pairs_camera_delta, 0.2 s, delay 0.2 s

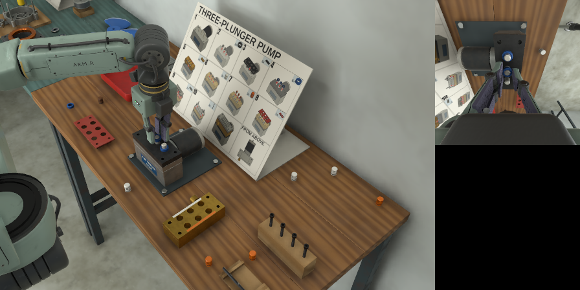R -143 -27 1057, -7 66 75, -78 44 -45, 18. Base. Camera 826, -1 -72 -69

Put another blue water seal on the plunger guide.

position x=-1 y=+1 z=+3 rotation rx=-3.4 ry=+0.2 rz=-4.2 grip=-9 | base forward=+0 left=+0 turn_left=+0.0
